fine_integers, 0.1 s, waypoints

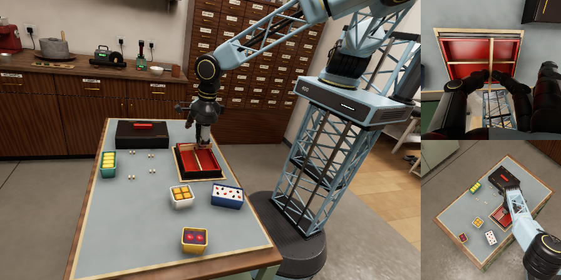R 669 -27 90, -4 -7 -100, -22 -97 8, 1, tips 0 -14 176, 30 111 168, 0 10 178, -30 112 167. Camera 1006 586 497, -46 -74 -49, -88 44 16
66879,-2713,9033,30463,-3351,-512,115,0,-1433,17620,3034,11078,16827,0,1012,17837,-3034,11150,16727

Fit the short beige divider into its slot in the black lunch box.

66483,-2526,8608,30509,-2946,-631,0,0,-1096,17511,3034,11643,16354,0,457,17636,-3034,11142,16734
